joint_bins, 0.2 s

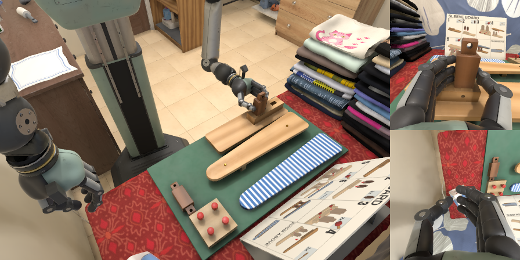R joints 112 25 -123 89 -66 20 54, 584 -170 294, 0 0 -100, -16 99 0, 6, tips 0 -13 145, 23 11 146, 0 11 146, -23 11 146. L joints -34 42 -33 88 65 20 140, 360 437 99, 99 15 1, 15 -99 -2, 34, tips 0 46 144, 23 -6 147, 0 -5 147, -23 -6 146. Torso joints 825. Camera 868 -22 730, -61 22 -76, 41 91 -6

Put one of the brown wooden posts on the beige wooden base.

128 128 128 128 128 128 128 12 128 128 128 128 128 128 128 128 128 128 128 128 128 127 128 126 128 129 129 38 128 128 128 128 128 128 128 128 128 128 128 128 128
